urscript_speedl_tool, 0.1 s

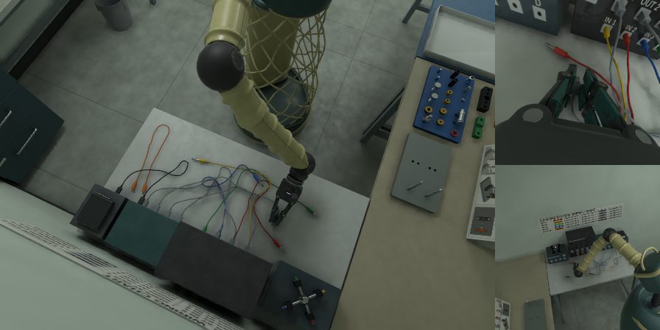R 130 1140 184, -37 58 -73, -89 0 45, 15. Base. Camera 1175, 2 95 32, 100 -2 0

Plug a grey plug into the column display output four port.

speedl(in_tool([-0.005, 0.006, 0.008, 0.00, 0.00, 0.00]), a=5)
rq_move(237)
set_base([0.000, 0.000, 0.00])
